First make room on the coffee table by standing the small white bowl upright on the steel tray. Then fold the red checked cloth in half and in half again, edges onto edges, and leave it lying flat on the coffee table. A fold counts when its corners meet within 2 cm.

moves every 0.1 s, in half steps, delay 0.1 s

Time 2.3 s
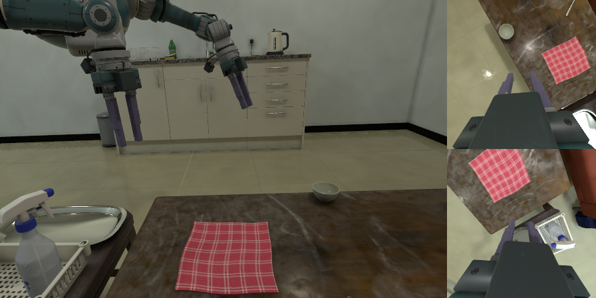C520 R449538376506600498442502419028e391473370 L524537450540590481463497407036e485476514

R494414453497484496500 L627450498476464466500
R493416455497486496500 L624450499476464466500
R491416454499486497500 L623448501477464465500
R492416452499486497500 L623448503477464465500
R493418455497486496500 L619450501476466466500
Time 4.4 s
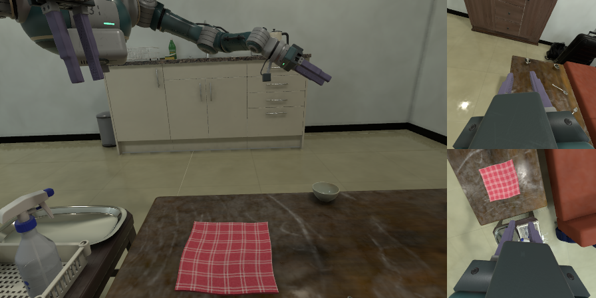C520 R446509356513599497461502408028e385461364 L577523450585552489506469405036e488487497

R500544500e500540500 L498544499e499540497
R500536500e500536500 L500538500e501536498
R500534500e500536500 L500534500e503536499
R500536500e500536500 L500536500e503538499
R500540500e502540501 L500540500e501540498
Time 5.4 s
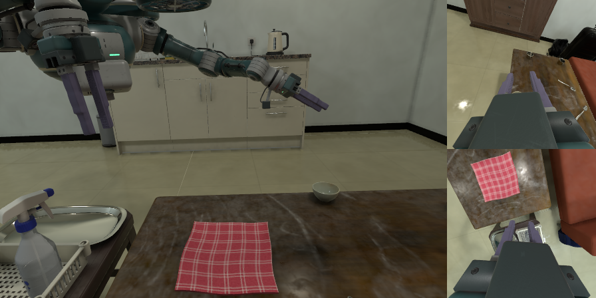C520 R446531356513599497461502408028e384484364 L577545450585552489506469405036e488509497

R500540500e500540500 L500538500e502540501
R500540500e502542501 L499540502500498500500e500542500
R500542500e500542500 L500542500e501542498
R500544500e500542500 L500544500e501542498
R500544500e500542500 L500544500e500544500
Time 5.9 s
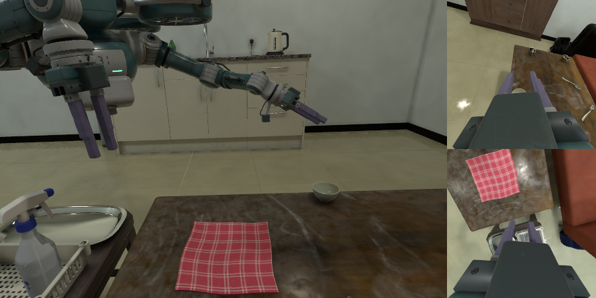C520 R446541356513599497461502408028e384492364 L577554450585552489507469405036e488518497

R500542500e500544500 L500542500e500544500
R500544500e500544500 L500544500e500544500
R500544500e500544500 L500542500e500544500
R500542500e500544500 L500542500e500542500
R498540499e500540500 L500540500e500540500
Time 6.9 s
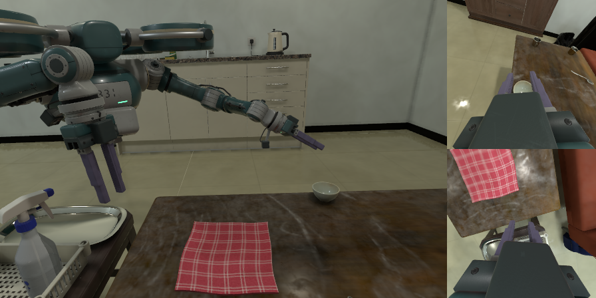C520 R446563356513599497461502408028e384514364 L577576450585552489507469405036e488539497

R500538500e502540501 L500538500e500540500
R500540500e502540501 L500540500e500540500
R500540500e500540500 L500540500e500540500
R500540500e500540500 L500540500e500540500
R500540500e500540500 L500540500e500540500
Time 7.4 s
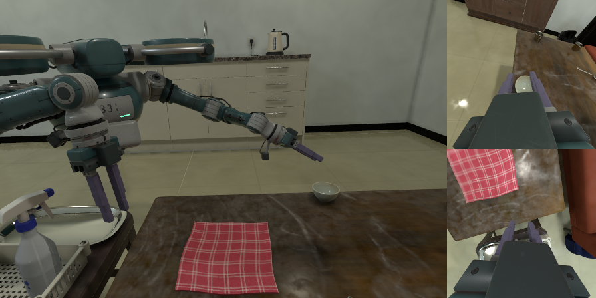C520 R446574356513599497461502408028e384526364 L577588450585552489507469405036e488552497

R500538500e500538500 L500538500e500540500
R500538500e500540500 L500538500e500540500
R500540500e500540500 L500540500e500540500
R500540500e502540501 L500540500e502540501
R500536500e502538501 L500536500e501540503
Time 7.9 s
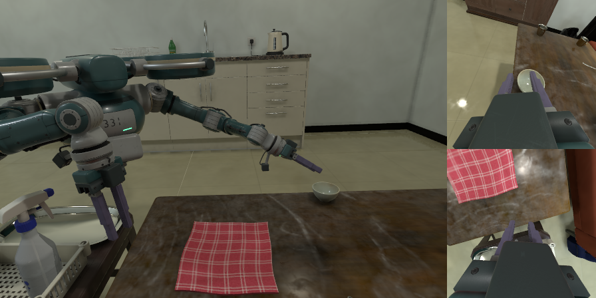C520 R446583356513599497461502408028e384535364 L577597450585552489507469405036e488560497

R500528500e502534501 L500528500e501536503
R500520500e502524501 L500518500e502524501
R500512500e502514501 L500512500e502512501
Le500504500
hold
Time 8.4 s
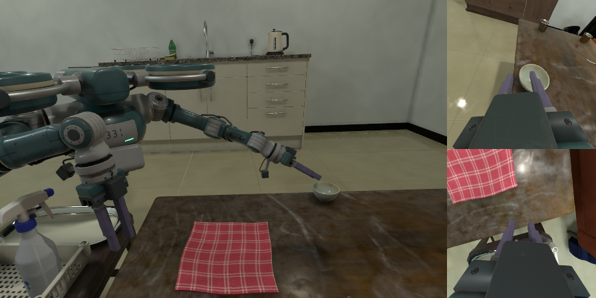C520 R446589356513599497461502408028e385542364 L577602450585552489507469405036e488568497

hold
hold
L503504499
L513522495
L524538491499500502500
L530538492
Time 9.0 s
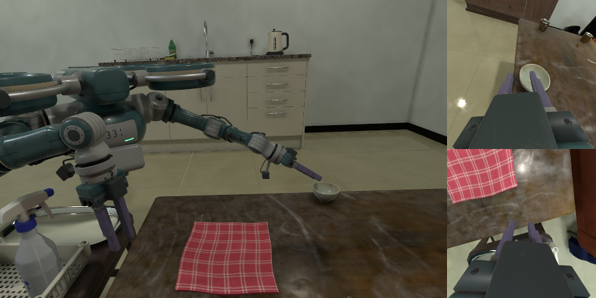C520 R446589356513599497461503408028e384542364 L578604450585552489507469405036e488568495

L531526495
L521514497
hold
hold
L499502502500502500464
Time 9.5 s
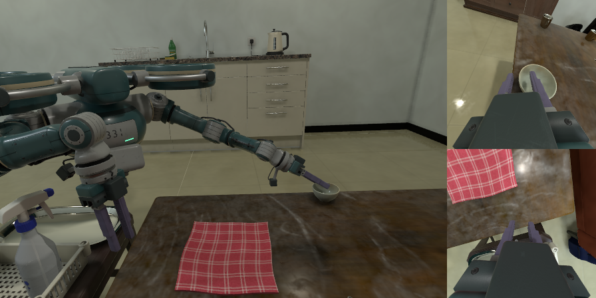C520 R446589356513599497461502408028e384542364 L584610448584552489507469405036e488568486

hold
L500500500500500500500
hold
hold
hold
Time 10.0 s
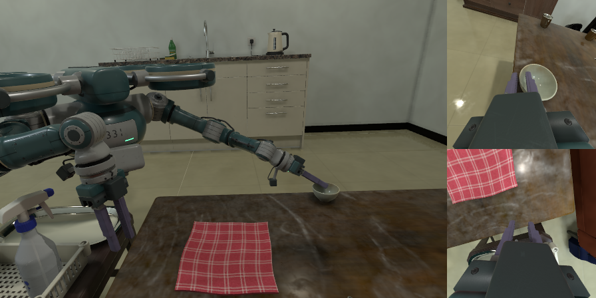C520 R446589356513599497461502408028e384542364 L584610448584552489507469405008e488568486

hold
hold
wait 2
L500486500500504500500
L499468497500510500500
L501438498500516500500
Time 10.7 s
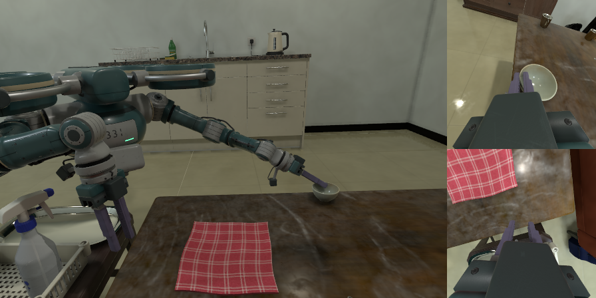C520 R446589356513599497461502408028e384542364 L584608448584553487505469405007e489567489

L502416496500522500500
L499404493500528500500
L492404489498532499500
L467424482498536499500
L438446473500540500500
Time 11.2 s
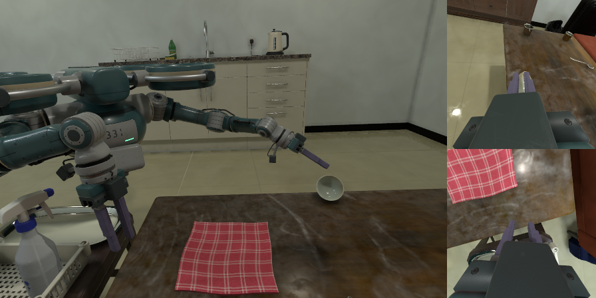C520 R446589356513599497461503408028e384542364 L583589447580552471486469406006e491560498

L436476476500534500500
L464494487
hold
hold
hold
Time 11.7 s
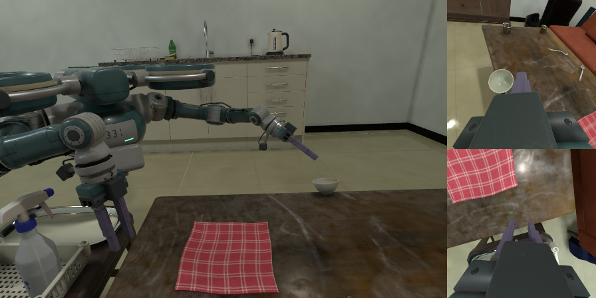C520 R446589356513599497461503408028e384542364 L572582443572552455467469411000e490557508

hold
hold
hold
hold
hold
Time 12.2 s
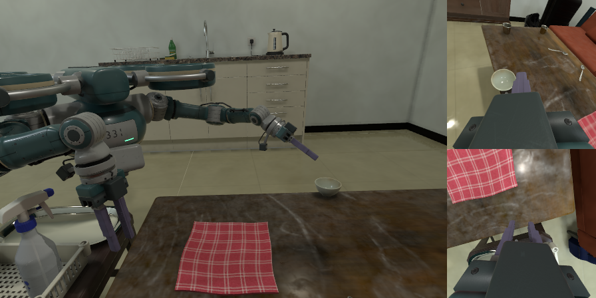C520 R446589356513599497461502408028e384542364 L573582443572552455467469411000e490557508

hold
L508520515500486500536
L517544530501470498500
L524570547501454498500
L530582558499444497500
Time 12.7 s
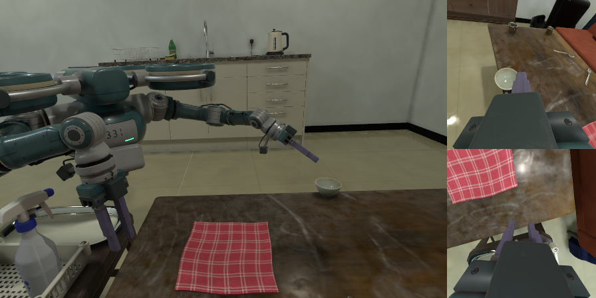C520 R446589356513599497461502408028e384542364 L575588447578552465479469407001e489561506

L526574557499448497500
L520556543501460498500
L510530525501476498500
hold
hold
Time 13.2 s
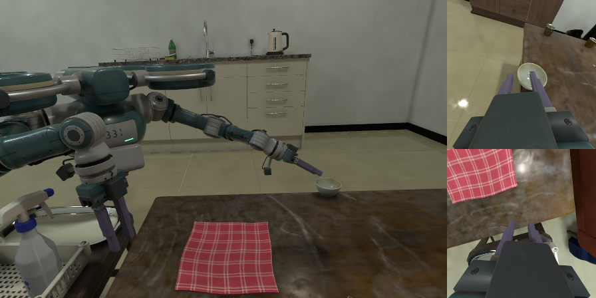C520 R446589356513599497461502408028e384542364 L580602457586550493511469406036e488568499

L500502500502500501500
hold
hold
L518520500
L536540499
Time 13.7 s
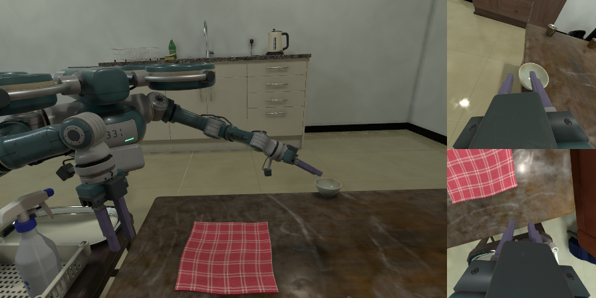C520 R446589356513599497461502408028e384542364 L580602457586550494511469405036e488568497

L546544497
L540530495
L524516496
hold
hold
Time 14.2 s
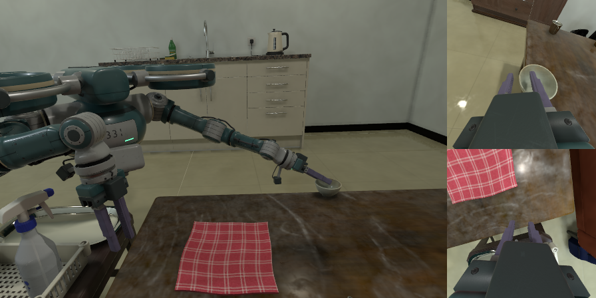C520 R446589356513599497461502408028e384542364 L589610456586551494511469406036e489567484

L499500502500500500464
hold
hold
hold
hold
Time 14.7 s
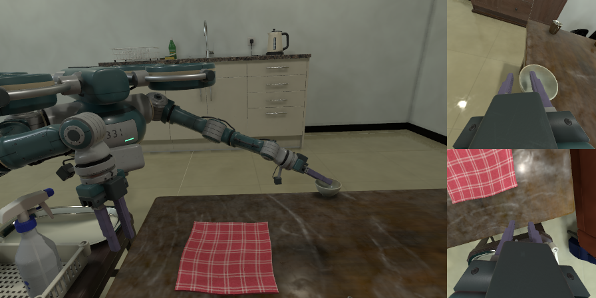C520 R446589356513599497461502408028e384542364 L589610457586551494511469405035e489567484

hold
hold
hold
hold
hold
L498492499
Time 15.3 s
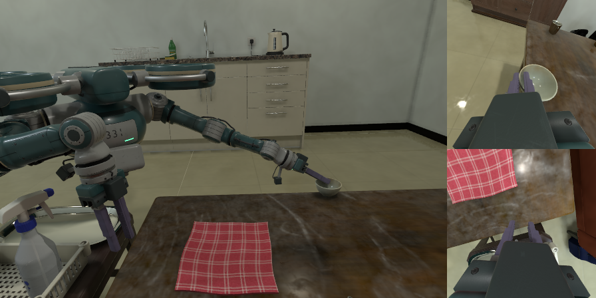C520 R446589356513599497461502408028e384542364 L589610456586550494511469406009e489567484

L496480494500502500500
L488464483500508500500
L475450473500518500500
L457442460500530500500
L439444451498540499500e498482583
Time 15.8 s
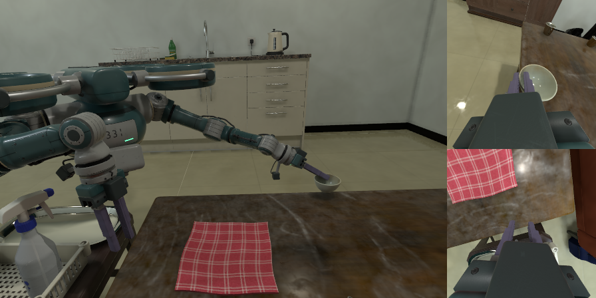C520 R446589356513599497461503408028e384542364 L585602452585551487503469405009e489567495

L419456446498548499500e495474586
L402472445500552500500
L386486446500554500500
L376496448499554502500
L371500450499554502500
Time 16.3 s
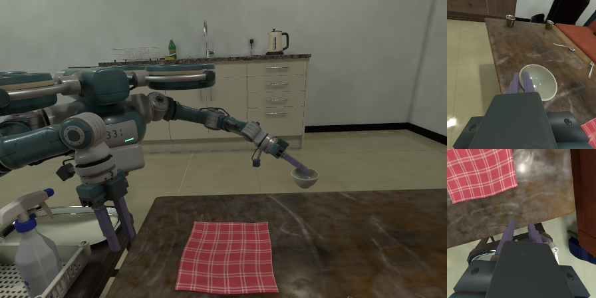C520 R446589356513599497461503408028e384542364 L564594441575550456467470410008e487562512

L371500450499556502500
L370500452499556502500
L369502453499554502500
L368502453500554500500
L367500454500556500500
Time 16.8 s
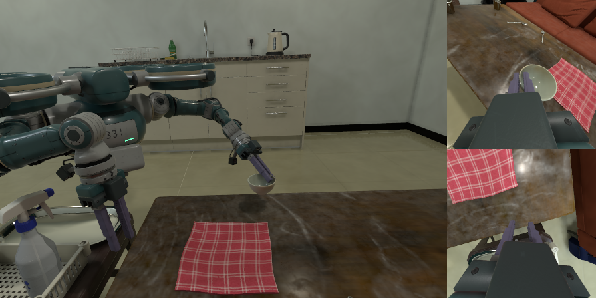C520 R446589356513599497461503408028e384542364 L528594428542551425427470438008e483552524

L367498454499556502500
L368498457497554501500
L366498456497554501500
L366498456498554499500
L365498458500556500500
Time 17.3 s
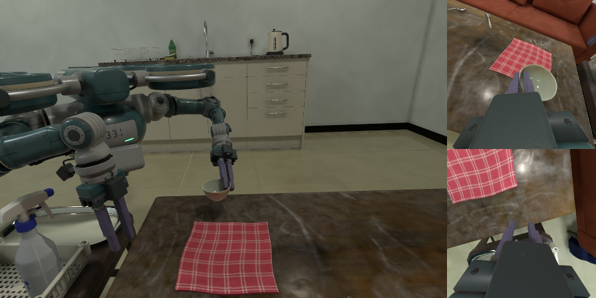C520 R446589356513599497461502408028e384542364 L494594417503551414407469479008e484554522

L364498460499556502500
L366498461499554502500e518536449
L367500463499554502500e517540437
L369500464500554500500
L370500467500554500500
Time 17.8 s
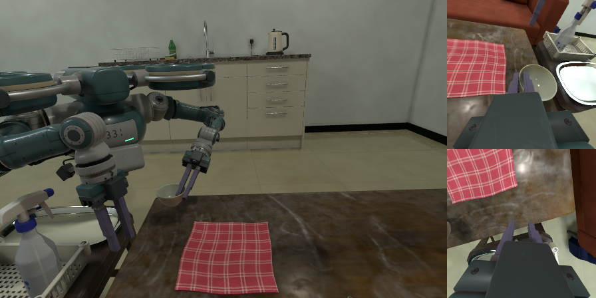C520 R446589356513599497461502408028e384542364 L459595408462551423408469525008e488564507

L371498468500552500500
L373498469499552502500
L372500470499552502500
L372500470500552500500
L374500471500552500500
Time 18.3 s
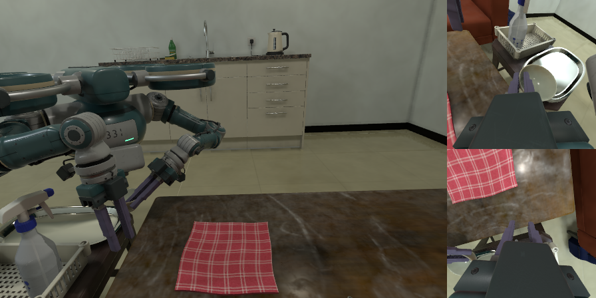C520 R446589356513599497461502408028e384542364 L429595401433550445427469561008e486572485

L380502472500550500500
L398516476500542500500
L424532484500532500500
L455550492500518500500
L482560496500508500500
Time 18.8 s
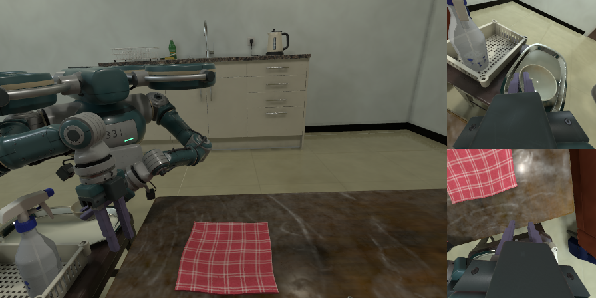C520 R446589356513599497461502408028e385542364 L401598394417551477457469585008e473576458

L496554498
L500540500
L503522499
L502514501
hold
